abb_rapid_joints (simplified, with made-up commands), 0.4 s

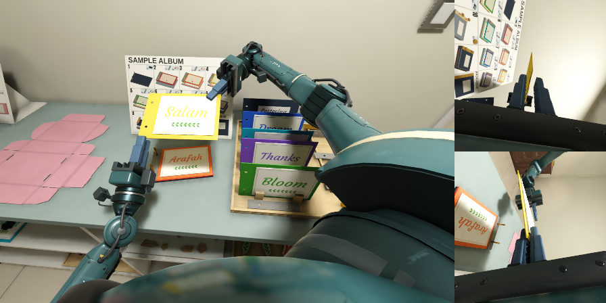R joints 71 47 -54 48 -41 110 -12, 513 -295 233, -23 92 -31, -29 24 93, 3. L joints 27 14 -57 97 -96 -23 30, 511 -81 174, 72 -58 38, -29 24 92, 14. Torso joints 354. Base. Head -36 44. Camera 96 -48 486, 58 -42 -70, -59 -81 0
T_ROB_R: MoveAbsJ [71.5,47.0,-54.5,47.9,-40.7,110.0,-11.9], v10, fine, tool0;
T_ROB_R: g_MoveTo 3.3;
T_ROB_L: MoveAbsJ [26.6,14.1,-57.4,97.4,-95.7,-23.0,30.4], v10, fine, tool0;
T_ROB_L: g_MoveTo 14.1;
Set_torso [353.9];
Set_base [0.0,0.0,0.0];
Set_head [-35.9,44.0];

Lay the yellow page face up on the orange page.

T_ROB_R: MoveAbsJ [71.4,47.0,-54.4,47.9,-40.6,110.0,-11.9], v10, fine, tool0;
T_ROB_R: g_MoveTo 0.0;
T_ROB_L: MoveAbsJ [28.9,12.2,-57.5,94.4,-95.8,-22.6,31.9], v50, fine, tool0;
Set_base [-0.3,-0.1,0.0];
